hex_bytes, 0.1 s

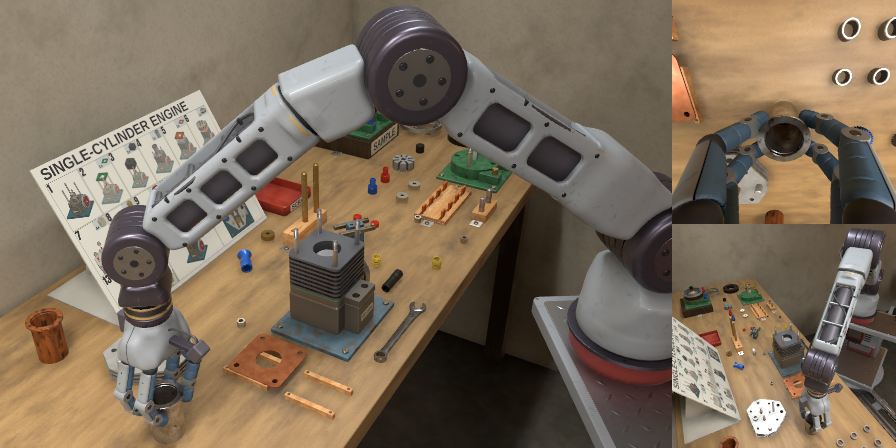R -237 698 688, -1 100 0, -50 -1 -87, 32, tips 18 -24 147, 18 24 147, -18 24 147, -18 -24 147. Base. Camera 761, 0 52 86, 100 0 0

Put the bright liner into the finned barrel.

800800800800800800C5A8007E5802800800800800811801800812800800800800
